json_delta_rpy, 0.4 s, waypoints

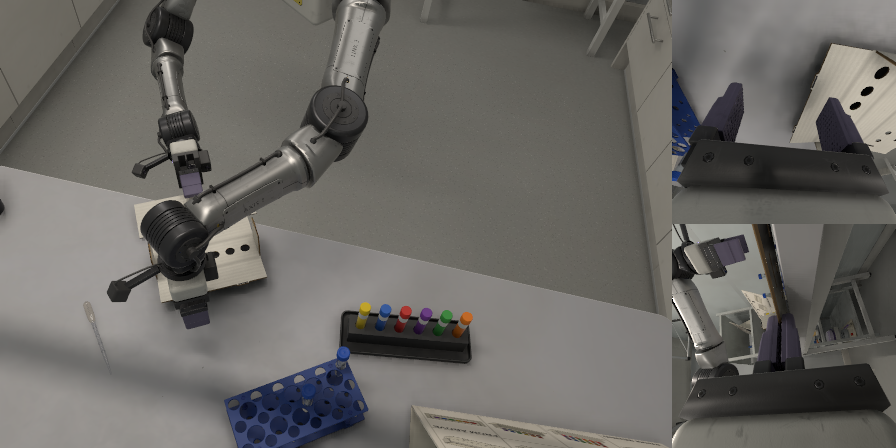R 505 272 9, 40 92 -7, -3 -6 -100, 2. L 654 515 89, 2 5 -100, -38 -92 -5, 80. Base. Camera 818 959 937, -43 -39 -81, -75 66 8

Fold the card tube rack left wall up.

{"right": {"position": {"x": 2.5, "y": 7.0, "z": 62.2}, "rotation": {"roll": -18.3, "pitch": 7.4, "yaw": -1.1}, "grip": 0.00}, "left": {"position": {"x": -19.9, "y": -28.4, "z": -10.1}, "rotation": {"roll": 1.6, "pitch": -0.5, "yaw": -0.1}}}
